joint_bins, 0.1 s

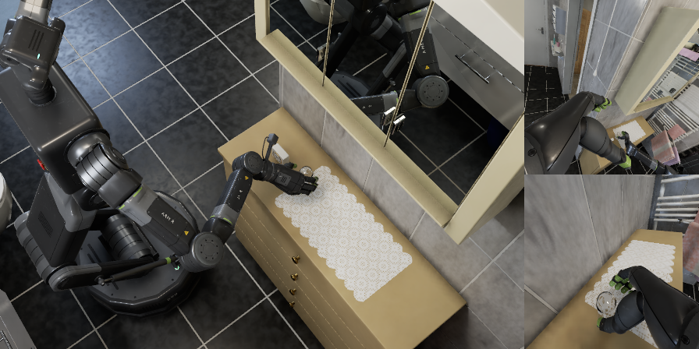R joints 23 55 -41 102 2 -69 137, 526 -402 71, 65 16 -74, 23 -97 0, 65, tips 15 8 125, 21 87 126, 4 88 125, -13 87 122, -27 85 110. L joints 123 31 -44 67 -73 92 -111, 392 95 772, -19 -82 -54, -98 21 1, 96, tips 15 12 123, 21 -106 124, 4 -106 125, -13 -107 122, -28 -104 102. Torso joints 343. Camera -55 -1005 1666, 26 38 -89, 80 -60 -2

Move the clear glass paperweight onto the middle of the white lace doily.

128 126 128 126 127 129 128 164 128 128 128 128 128 128 128 128 128 128 128 128 128 128 128 128 128 128 128 128 128 128 255 128 128 128 128 128 128 128 128 128 128 128 128 128 128 128 128
